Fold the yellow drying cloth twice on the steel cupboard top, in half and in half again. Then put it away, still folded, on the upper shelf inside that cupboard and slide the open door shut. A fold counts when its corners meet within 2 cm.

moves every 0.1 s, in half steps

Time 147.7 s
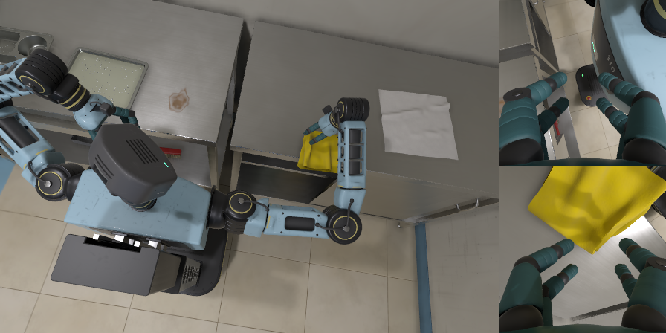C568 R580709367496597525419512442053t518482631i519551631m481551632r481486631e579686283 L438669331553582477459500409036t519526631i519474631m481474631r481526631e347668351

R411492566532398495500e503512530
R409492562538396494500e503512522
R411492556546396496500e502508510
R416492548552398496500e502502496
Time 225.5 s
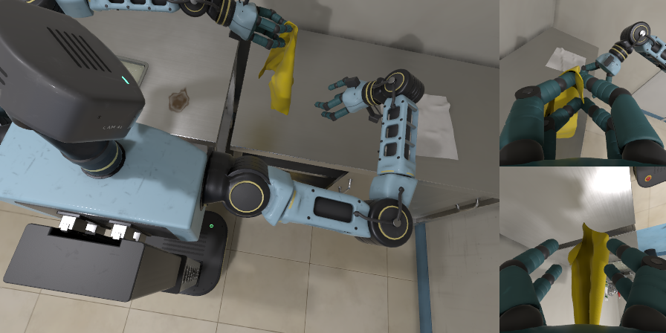C568 R574669369457582537440505420056t518464631i519536631m481536631r481464631e578635275 L533630386595531494505468405000t519499630i519486630m481493631r481503631e405610372

Re500444498 Le502476508
R498496498e500446500 Le504478506
Re500452500 Le504482506
Re500460502 Le504486504
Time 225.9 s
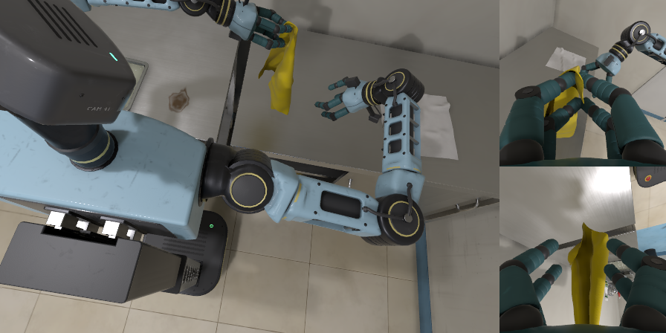C568 R574669369457582537440505420056t518464631i519536631m481536631r481464631e577627274 L533630386595531494505468405000t519499630i519486630m481493631r481503631e405606373

Re500466500 L496496498
Re500472502 Le504492502
hold
R496496496
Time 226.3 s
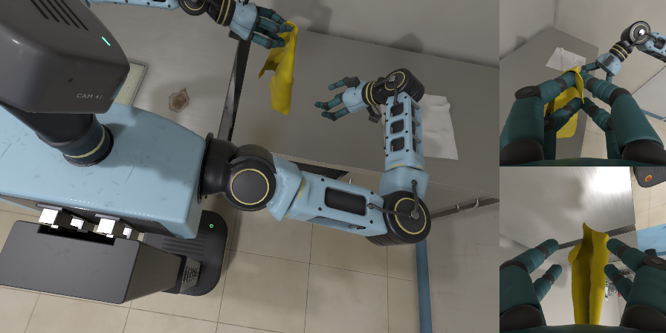C568 R574669369457582537440505420056t518464631i519536631m481536631r481464631e577622274 L533630386595531494505468405000t519499630i519486630m481493631r481503631e405604374

hold
hold
R498496498
hold
hold
L498498496
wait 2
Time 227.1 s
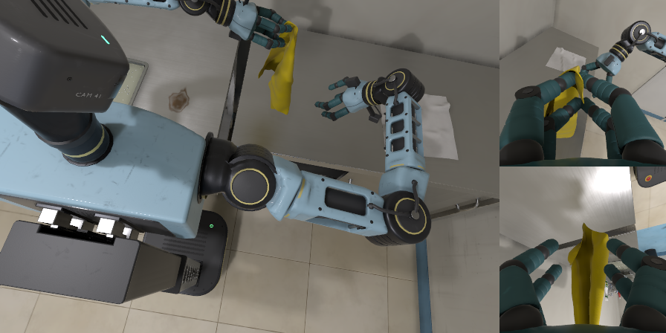C568 R574669369457582538440505420056t518464631i519536631m481536631r481464631e577622274 L533630386595531494505468405000t519499630i519486630m481493631r481503631e405604374

R492498496 L492496494502500506500
R486498497500498502500 L488496495505500512500
R480500497500496502500 L482496493507502522500
R476500497500494502500 L478496491509502528500
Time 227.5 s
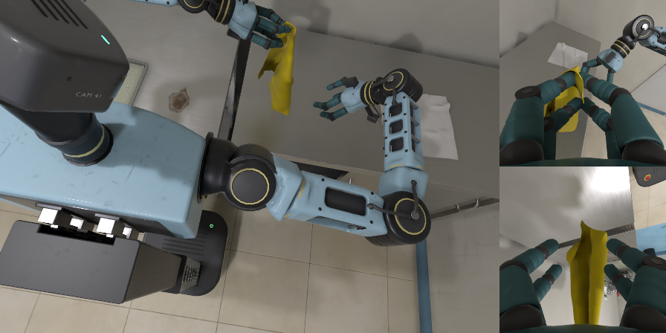C568 R572669368456582537441504420056t518464631i519536631m481536631r481464631e577622273 L531630385592538494506470405000t519499630i519486630m481493631r481503631e405600373

R474500497500494502500 L476496491509502532500
R474500495500494504500e500504508 L474498491510502534500
R472500495500494504500e498512504 L474498491510504536500
R470500495500494504500e498512504 L474496491510504538500
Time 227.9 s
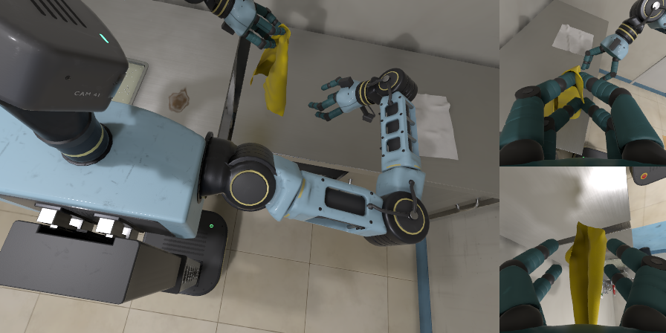C568 R569669368453581535443503418056t518464631i519536631m481536631r481464631e577623274 L527631384584554495509477403000t519499630i519486630m481493631r481503631e407589370

R470502497500492504500 L474496491510506538500
R470502495 L474496491510504538500
R472500495500494504500 L473498489510506536500
R472500495500494504500 L473496489510506536500
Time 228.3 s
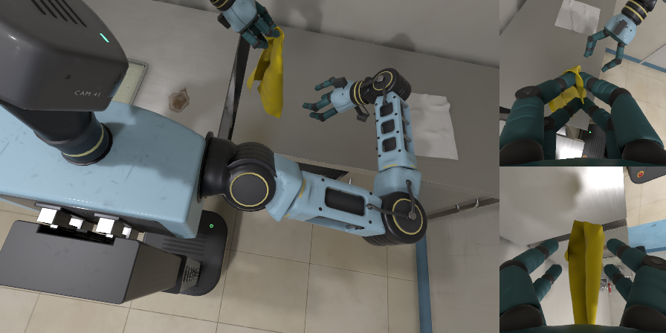C568 R564670368451580534446502416056t518464631i519536631m481536631r481464631e577624274 L524631383572569496511483402000t519499630i519486630m481493631r481503631e410581366

R472500495500492504500 L473496489510506536500
R470502497 L473498489510506536500
R470502497500494504500 L473498489510506536500
R470500497500494504500 L474498491508506536500
